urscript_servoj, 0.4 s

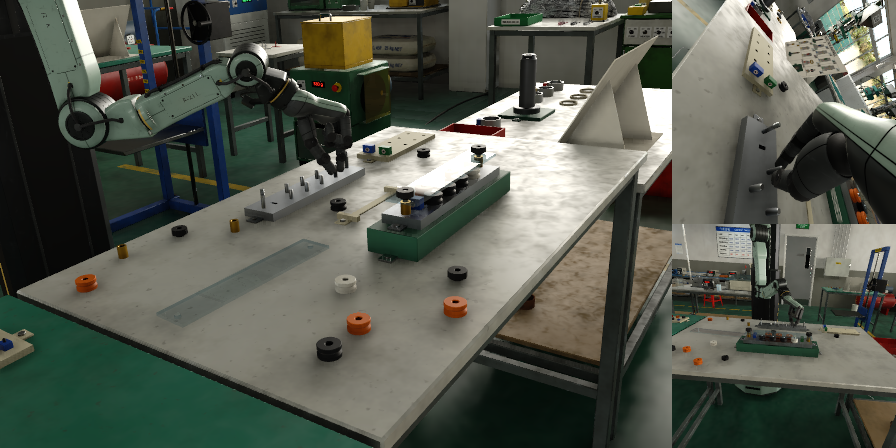R joints -36 1 111 9 -67 -39, 481 337 43, 33 -3 -94, 34 93 9, 0, tips 19 45 148, 22 65 150, 8 54 76, -14 52 67. Torso joints 655. Base. Camera 1359 -638 435, -63 69 -37, 75 65 -6
servoj([-0.6368, 0.0121, 1.9398, 0.1657, -1.1723, -0.6788])
rq_move(255)
set_thumb([0.019, 0.045, 0.148])
set_index([0.022, 0.065, 0.150])
set_middle([0.008, 0.054, 0.076])
set_ring([-0.014, 0.052, 0.067])
set_torso([0.655])
set_base([0.000, 0.000, 0.0000])

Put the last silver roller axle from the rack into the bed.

servoj([-0.6343, 0.0115, 1.9352, 0.1679, -1.1680, -0.6822])
set_thumb([0.021, 0.059, 0.143])
set_index([0.024, 0.051, 0.145])
